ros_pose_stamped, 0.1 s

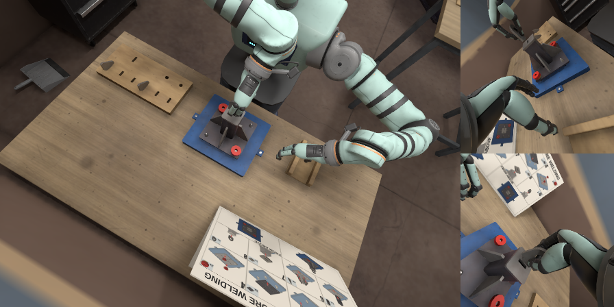R 431 39 188, 1 -17 -98, 100 2 1, 0, tips 14 33 104, 18 46 105, 4 45 105. L 436 252 117, 0 0 -100, -34 94 0, 70, tips 13 2 105, 18 -81 106, 3 -81 105. Base. Camera 716 111 690, -32 -5 -95, -49 87 12
right_pose: {position: {x: 0.4306, y: 0.0387, z: 0.1883}, orientation: {x: 0.699, y: 0.710, z: -0.059, w: 0.064}}
right_gripper: {position: 0.0002}
right_thumb: {thumb_x: 0.0136, thumb_y: 0.0325, thumb_z: 0.1040}
right_index: {index_x: 0.0181, index_y: 0.0456, index_z: 0.1048}
right_middle: {middle_x: 0.0041, middle_y: 0.0450, middle_z: 0.1050}
left_pose: {position: {x: 0.4357, y: 0.2522, z: 0.1174}, orientation: {x: -0.174, y: 0.985, z: -0.001, w: 0.001}}
left_gripper: {position: 0.0700}
left_thumb: {thumb_x: 0.0127, thumb_y: 0.0018, thumb_z: 0.1045}
left_index: {index_x: 0.0177, index_y: -0.0809, index_z: 0.1056}
left_middle: {middle_x: 0.0032, middle_y: -0.0808, middle_z: 0.1054}
base: {forward: 0.0000, left: 0.0000, turn_left: 0.000}

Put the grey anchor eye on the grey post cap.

right_pose: {position: {x: 0.4284, y: 0.0375, z: 0.1848}, orientation: {x: 0.676, y: 0.732, z: -0.035, w: 0.081}}
right_gripper: {position: 0.0000}
right_thumb: {thumb_x: 0.0153, thumb_y: 0.0547, thumb_z: 0.0939}
right_index: {index_x: 0.0165, index_y: 0.0304, index_z: 0.0974}
right_middle: {middle_x: 0.0041, middle_y: 0.0382, middle_z: 0.1015}
left_pose: {position: {x: 0.4357, y: 0.2519, z: 0.1175}, orientation: {x: -0.174, y: 0.985, z: -0.001, w: 0.001}}
left_gripper: {position: 0.0702}
left_index: {index_x: 0.0177, index_y: -0.0807, index_z: 0.1057}
left_middle: {middle_x: 0.0032, middle_y: -0.0806, middle_z: 0.1054}
base: {forward: 0.0002, left: 0.0000, turn_left: 0.000}
